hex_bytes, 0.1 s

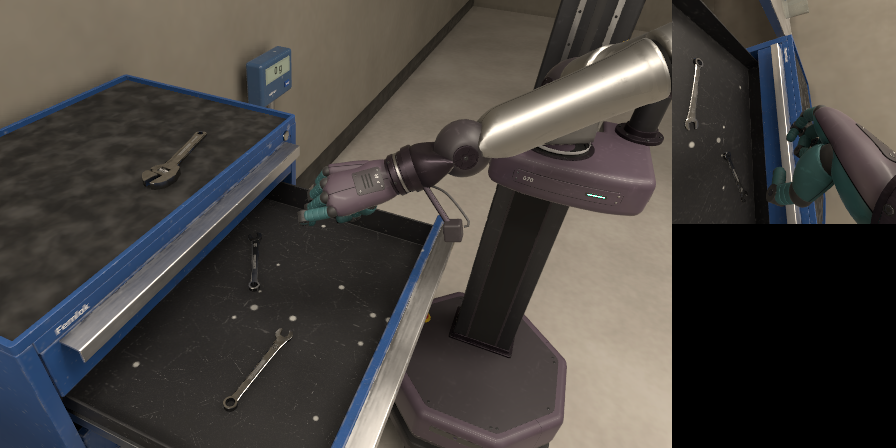R 1 453 594, -45 79 42, -85 -21 -49, 23, tips 17 20 106, 17 73 108, 6 44 74, -10 41 66, -21 39 60. Camera 659, 3 61 79, 100 -5 0

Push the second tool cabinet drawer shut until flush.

8F878D77579677F750C0C800800800800800800800800800800800800800800800
